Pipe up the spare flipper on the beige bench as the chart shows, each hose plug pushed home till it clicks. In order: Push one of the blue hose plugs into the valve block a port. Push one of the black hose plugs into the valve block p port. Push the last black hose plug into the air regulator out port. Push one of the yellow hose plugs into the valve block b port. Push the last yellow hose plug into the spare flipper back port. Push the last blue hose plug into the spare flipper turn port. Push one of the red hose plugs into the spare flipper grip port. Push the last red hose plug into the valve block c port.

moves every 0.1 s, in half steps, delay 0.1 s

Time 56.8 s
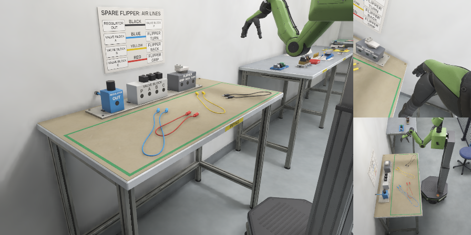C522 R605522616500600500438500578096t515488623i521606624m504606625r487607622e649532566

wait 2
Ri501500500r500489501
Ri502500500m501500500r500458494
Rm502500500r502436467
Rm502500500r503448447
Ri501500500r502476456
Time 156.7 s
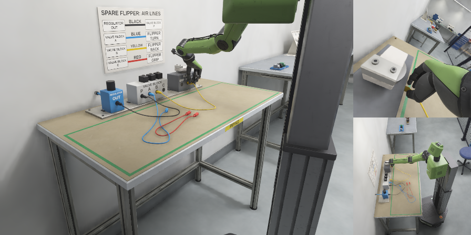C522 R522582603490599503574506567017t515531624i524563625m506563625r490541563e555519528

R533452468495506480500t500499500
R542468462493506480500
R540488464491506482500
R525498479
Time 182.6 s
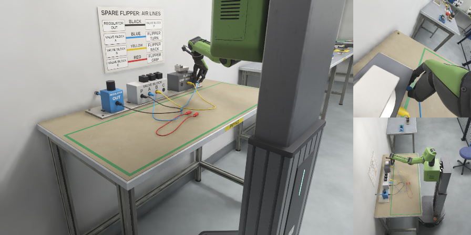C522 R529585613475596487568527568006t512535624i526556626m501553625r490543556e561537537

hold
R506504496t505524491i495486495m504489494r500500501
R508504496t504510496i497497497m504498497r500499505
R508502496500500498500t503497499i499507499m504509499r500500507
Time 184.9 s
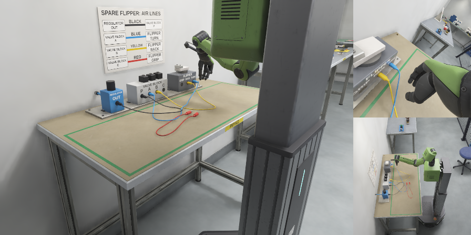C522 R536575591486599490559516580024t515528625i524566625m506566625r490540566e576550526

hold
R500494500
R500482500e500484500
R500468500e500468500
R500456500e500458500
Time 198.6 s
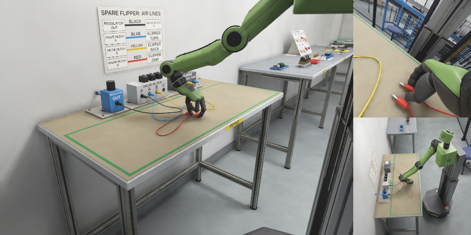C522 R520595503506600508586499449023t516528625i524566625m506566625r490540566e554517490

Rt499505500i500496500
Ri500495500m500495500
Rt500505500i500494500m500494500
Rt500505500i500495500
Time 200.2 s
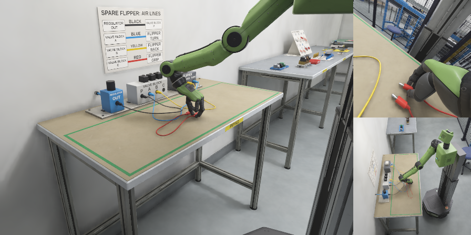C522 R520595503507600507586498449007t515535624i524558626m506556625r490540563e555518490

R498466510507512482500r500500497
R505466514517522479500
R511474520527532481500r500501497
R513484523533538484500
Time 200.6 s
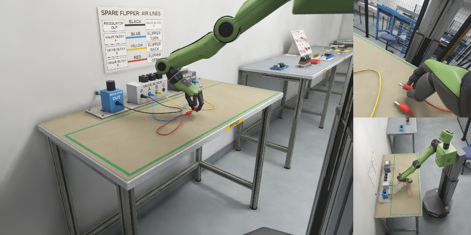C522 R521588505521597514578492438007t514535624i524557626m506556625r490540559e548509493

R515492525536540488500
R513494527536540490500r500501498
R513494525536540490500
R511494528536540492500
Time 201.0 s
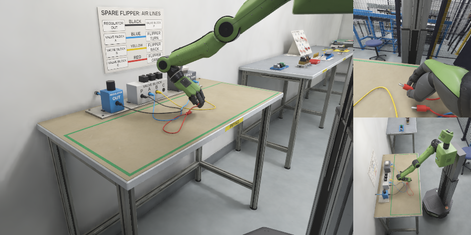C522 R524586511535589529559503419007t514535624i524557626m506556625r490541557e548509496

R513498527536540492500r500501499
R513498527536540492500
R513496527536540494500
R513498527536540496500
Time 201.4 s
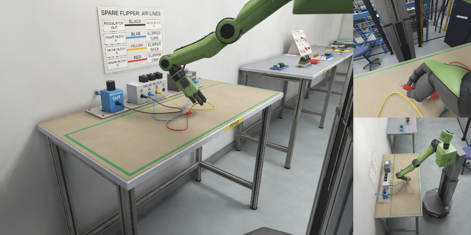C522 R528585517551577538532524409007t514535624i524557626m506556625r490543556e550510499

R513498527536540496500
R513498529536542498500
R513498529536542498500
R513498529534542500500
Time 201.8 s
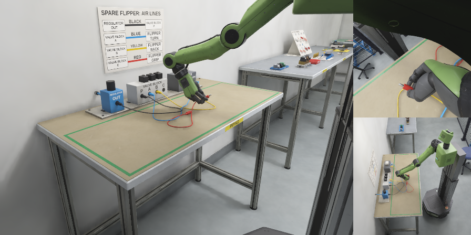C522 R531584524565565539504549413007t514535624i524557626m506556625r490543556e556515501

R513496529534542500500
R515498529534542500500
R513498531532542501500
R513498529532542501500
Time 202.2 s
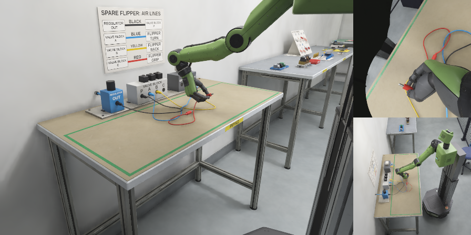C522 R535583531578554531476572435007t514535624i524557626m506556625r490543556e561518504

R513496531532544501500
R515498531532544501500
R515498531532544501500
R515496531530544501500
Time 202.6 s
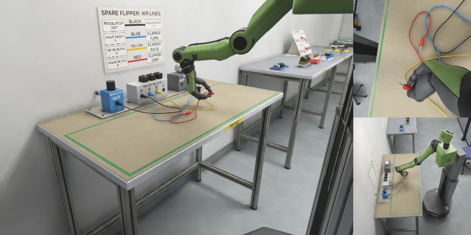C522 R538582537586549515458584465007t514535624i524557626m506556625r490543556e566520508

R518496533530544501500
R517496531530544501500
R515496531530546503500
R515496531530546503500
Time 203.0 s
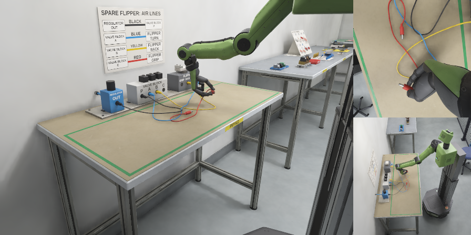C522 R542581543587548496452588501007t514535624i524557626m506556625r490543556e571521512

R520496533530546503500i498491497m500492497
R520494533530544503500
R520494533530544503500
R519496531530546505500
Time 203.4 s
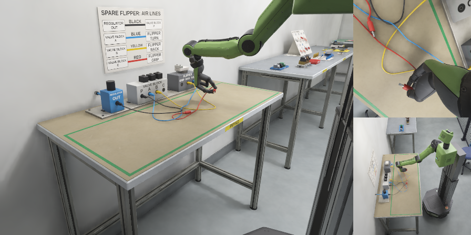C522 R545580550582553478457582537007t514535624i523557626m506556625r490543556e577522516

R519496531530546505500
R519494531530544505500
R520492533530544505500
R521494531530546505500
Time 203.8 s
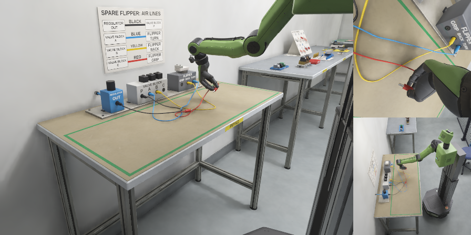C522 R549580556569563465472568568007t514535624i523557626m506556625r490543556e583523519

R521494531530546507500
R523494531530544507500
R521494531530542509500
R523494531530544509500
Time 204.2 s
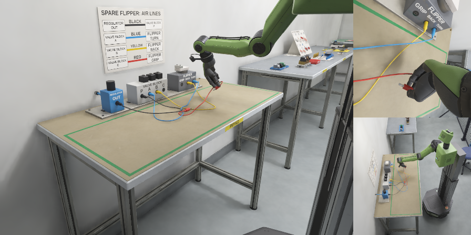C522 R552579562554573459493552585007t514535624i523557626m506556625r490543556e590524522

R521494529531544511500
R523494529533542513500
R523494529533542513500
R523494529531544513500
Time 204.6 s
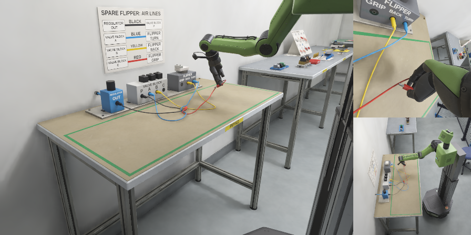C522 R557578570532588465523528593007t514535624i523557626m506556625r490543556e598524524

R521496529531542515500
R523496531531542517500
R523496529531542517500
R523496529531542517500
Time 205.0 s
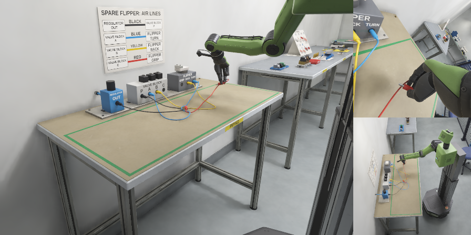C522 R561578577512597480551512586007t514535624i523557626m506556625r490543556e605524526

R523496529531542519500
R523496527529540519500
R519496523525534517500
R513498517519526513500
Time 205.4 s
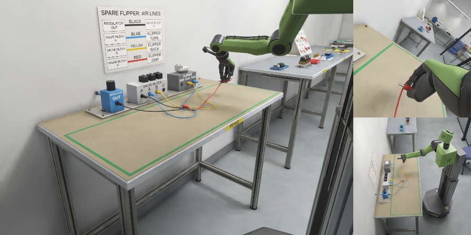C522 R565577584495600501573503568007t514535624i523557626m506556625r490543556e612524527

R508498510510516508500
hold
hold
R500500500
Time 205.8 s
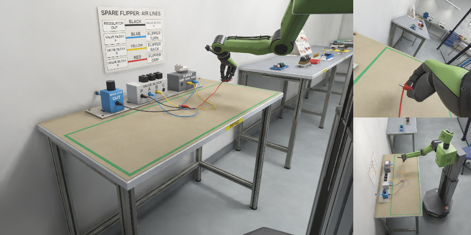C522 R566577586490599508580503560007t514535624i523557626m506556625r490543556e614523527

B501500501
B510500511
B525501528
R492502500 B537501543
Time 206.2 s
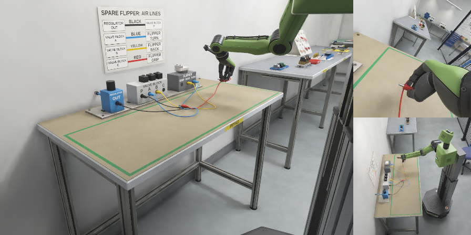C522 R561576586489599508578503562007t514535624i523557626m506556625r490543556e611523528

B542502547
R490502500 B537501542
B523501526
R514494497
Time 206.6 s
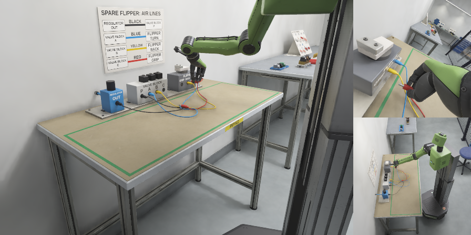C522 R522578584490599506569503572007t514535624i523557626m506556625r490543556e582523532

R518494497
hold
hold
hold
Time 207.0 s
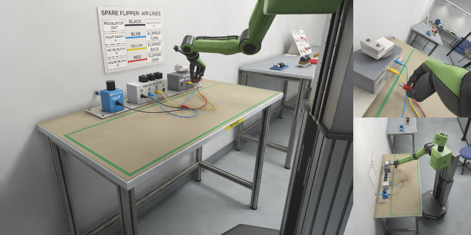C522 R524577583489599506569503572007t514535624i523557626m506556625r490543556e579523532

hold
hold
hold
hold
